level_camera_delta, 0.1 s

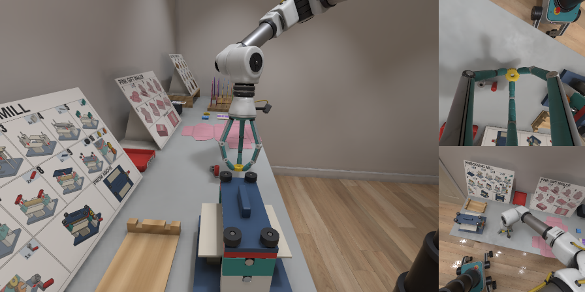R 73 307 597, 1 99 -12, -14 -11 -98, 27, tips 0 -18 198, 18 11 199, -18 11 199. Base. Camera 364, 2 38 92, 100 -5 0

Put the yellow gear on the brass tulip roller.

R496492488476514496485t500517494i476486491m523486490 B500500500
